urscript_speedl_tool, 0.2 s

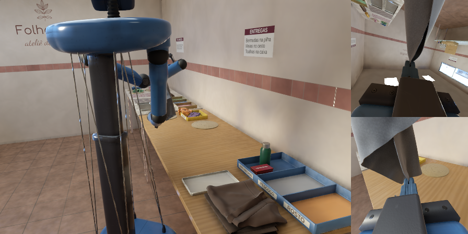R -102 528 1947, 39 16 91, 92 -8 -38, 2. L -95 181 1992, -61 22 76, -78 4 -63, 2. Base. Camera 720, -1 28 96, 100 4 0

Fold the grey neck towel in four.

speedl(in_tool([0.026, 0.077, 0.028, 0.30, -0.05, -0.34]), a=5) # right
rq_move(255) # right
speedl(in_tool([-0.013, 0.029, 0.019, 0.08, 0.01, -0.13]), a=5) # left
rq_move(255) # left
set_base([0.000, 0.000, 0.00])
